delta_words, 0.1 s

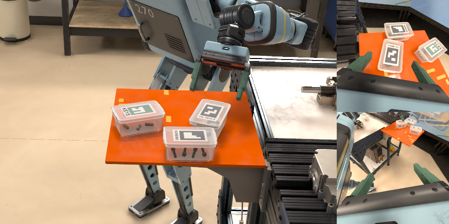R -208 520 1837, 46 58 -67, -67 -26 -69, 110. L 144 638 1253, -26 68 -69, -93 0 36, 110. Camera 1724, 2 49 87, 100 -4 0

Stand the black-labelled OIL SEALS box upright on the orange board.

R right 0 L left 2 down 8 near 6 tipaway 0
